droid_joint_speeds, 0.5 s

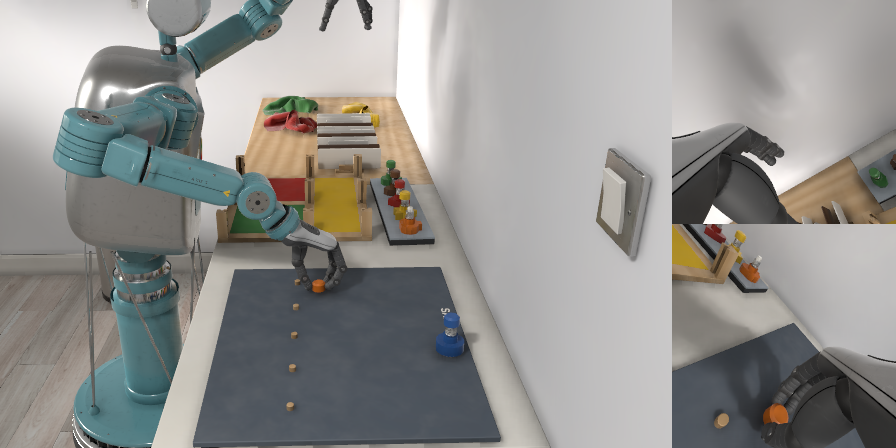R joints 84 122 -92 122 88 -29 2, 346 -526 34, 4 0 -100, 100 -1 4, 20, tips 15 29 124, 22 64 125, 4 65 124. L joints 127 12 -55 73 65 -115 51, 562 81 413, 0 0 -100, -100 0 0, 96, tips 15 12 123, 21 -106 124, 4 -106 125. Torso joints 187. Base. Camera 103 -1614 652, 23 88 -41, 97 -25 0

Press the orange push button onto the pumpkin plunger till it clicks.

[0.04, 0.00, 0.38, 0.07, 0.12, -0.35, 0.11, 0.94, 0.000, 0.000, 0.000, 0.000, 0.000, 0.000, 0.000, 0.000, 0.000, 0.00, 0.00, 0.00, 0.00, 0.00, 0.00, 0.00, 0.00, 0.000, 0.000, 0.000, 0.000, 0.000, 0.000, 0.000, 0.000, 0.000, 0.001, 0.000, 0.000, 0.000]
